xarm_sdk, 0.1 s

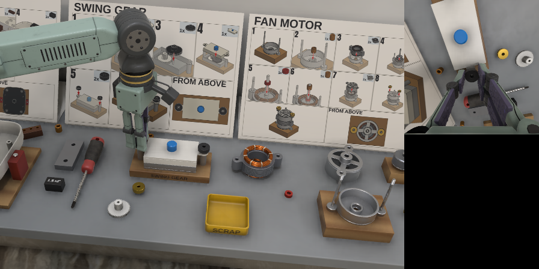R 684 -331 81, 0 0 -100, -91 42 0, 24. Camera -65 -363 686, 78 -11 -62, -10 -99 5
arm.set_servo_cartesian([684.4, -331.4, 81.2, -179.9, -0.1, -115.0])
arm.set_gripper_position(169)

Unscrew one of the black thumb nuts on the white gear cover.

arm.set_servo_cartesian([683.6, -330.8, 81.2, -179.9, -0.1, -84.1])
arm.set_gripper_position(107)
